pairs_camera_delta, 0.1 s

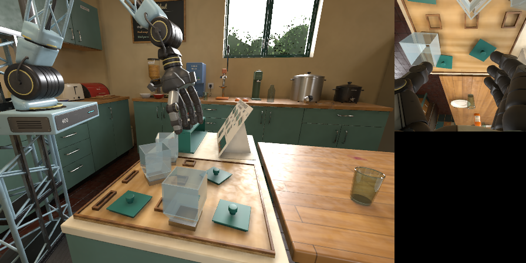R -38 -29 593, 21 96 18, 29 -23 93, 112, tips 0 -68 176, 30 66 178, 0 66 178, -30 66 178. Base. Camera 394, 1 -96 -28

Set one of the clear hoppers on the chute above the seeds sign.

position x=+1 y=+17 z=-56 rotation rx=+2.6 ry=-1.2 rz=+4.0 grip=+1 thumb thumb_x=+0 thumb_y=-1 thumb_z=+1 index index_x=+0 index_y=+0 index_z=+0 middle middle_x=+0 middle_y=+0 middle_z=-1 ring ring_x=+0 ring_y=+0 ring_z=+0 | base forward=+0 left=+0 turn_left=+0.0
